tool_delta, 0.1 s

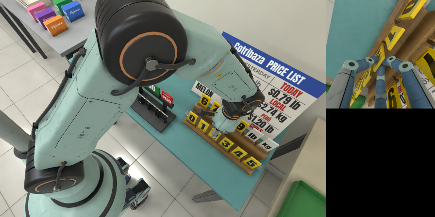R 224 628 263, 0 100 0, 67 0 74, 7, tips 0 -14 147, 8 5 147, -10 6 147. Base. Camera 1561, 2 87 50, 100 -2 0

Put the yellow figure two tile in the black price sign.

R500500500500500500498t500499500i500499499m505497500 B500500500
